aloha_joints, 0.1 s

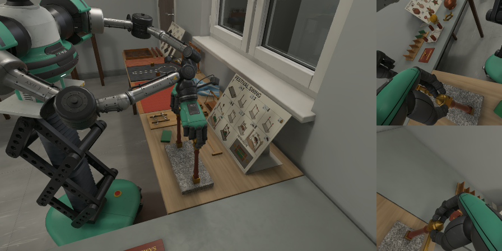R joints 63 8 -59 64 15 -107 101, 592 -107 223, 0 0 -100, 44 -90 0, 17, tips 15 30 124, 23 61 125, 6 64 125, -10 43 56, -22 42 51. L joints 81 38 -91 78 119 -66 -74, 492 89 221, 0 0 -100, 24 97 0, 17, tips 14 -30 124, 24 -63 125, 6 -62 125, -10 -43 56, -22 -42 51. Torso joints 336. Base. Camera 643 -688 697, -12 81 -58, 99 15 1
[1.418, 0.657, -1.594, 1.360, 2.073, -1.147, -1.289, 0.18, 0.014, -0.030, 0.124, 0.024, -0.063, 0.125, 0.006, -0.062, 0.125, -0.010, -0.043, 0.056, -0.022, -0.042, 0.051, 1.097, 0.135, -1.033, 1.110, 0.269, -1.874, 1.758, 0.18, 0.015, 0.030, 0.124, 0.023, 0.061, 0.125, 0.006, 0.064, 0.125, -0.010, 0.043, 0.056, -0.022, 0.042, 0.051, 0.336, 0.000, 0.000, 0.000]

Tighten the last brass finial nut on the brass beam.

[1.418, 0.665, -1.595, 1.371, 2.068, -1.133, -1.266, 0.03, 0.014, -0.032, 0.124, 0.024, -0.063, 0.125, 0.006, -0.062, 0.125, -0.010, -0.043, 0.056, -0.021, -0.041, 0.052, 1.094, 0.142, -1.035, 1.125, 0.270, -1.871, 1.747, 0.03, 0.015, 0.032, 0.123, 0.024, 0.061, 0.125, 0.006, 0.064, 0.125, -0.010, 0.043, 0.056, -0.022, 0.041, 0.051, 0.336, 0.000, 0.000, 0.000]
